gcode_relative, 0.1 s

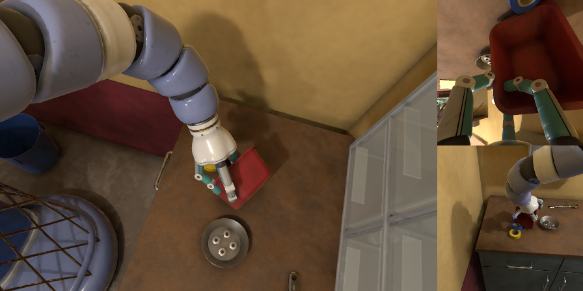R 672 299 123, 50 -42 -76, 86 20 46, 23, tips 0 -28 148, -2 -2 134, -25 9 148. Camera 659 111 731, -6 41 -91, 96 28 7

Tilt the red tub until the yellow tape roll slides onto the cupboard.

G91 G1 X8.3 Y2.6 Z0.1 A0.2 B0.5 C0.0 S26.6
